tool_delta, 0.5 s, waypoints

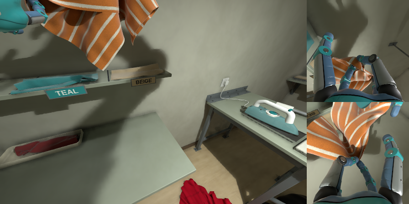R -67 -157 350, -68 53 51, -43 -85 32, 0, tips 0 -7 121, 76 0 122, 0 4 119, -76 0 122. L -235 -65 267, -16 -18 97, -64 -73 -24, 0, tips 0 5 120, 75 0 122, 0 -3 119, -80 0 121. Base. Head -18 32. Camera 1290, 0 53 85, 100 0 0

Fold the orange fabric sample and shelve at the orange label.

R485488503499503499500t500523481i501500499m500472475r500500500 L478526509516512471500t500478482i500500500m500528473r496500497 B500500500 E500499
